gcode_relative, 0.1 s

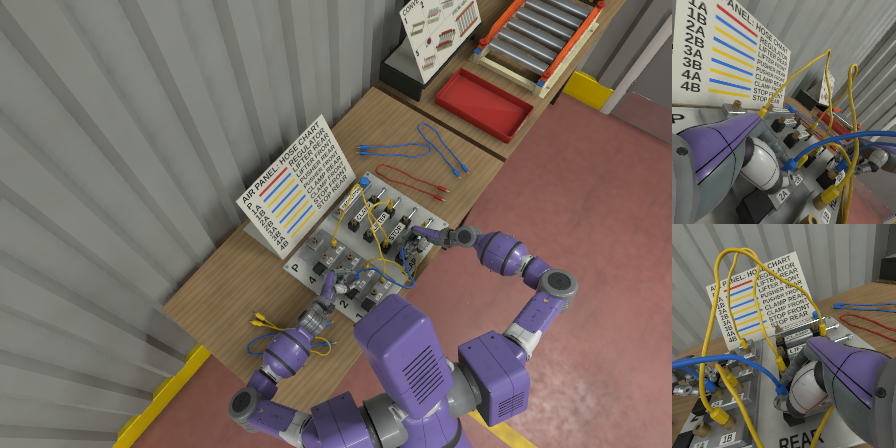R 517 -218 910, -14 76 -64, 99 11 -9, 5, tips 13 32 124, 16 60 126, 6 45 63, -10 43 56. L 501 -34 904, -3 -91 -41, -100 3 1, 6, tips 16 -32 124, 16 -60 126, 7 -46 63, -10 -43 55. Base. Camera 49 190 2370, 40 -15 -90, -39 -92 -2

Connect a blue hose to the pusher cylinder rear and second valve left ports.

T1 G91 G1 X-0.1 Y0.0 Z3.3 A0.1 B-0.5 C-0.1 S8.2
T1 M100 (thumb) 0.0 -1.8 0.1
T1 M100 (index) -0.5 2.5 0.0
T1 M100 (middle) 0.0 -1.0 1.5
T1 M100 (ring) 0.8 0.3 1.4
T2 G91 G1 X-0.1 Y-0.5 Z3.6 A0.0 B0.0 C0.0 S8.9
T2 M100 (thumb) -0.1 1.9 -0.1
T2 M100 (index) -0.2 -2.4 -0.5
T2 M100 (middle) 0.0 1.0 1.5
T2 M100 (ring) 0.0 1.0 2.0
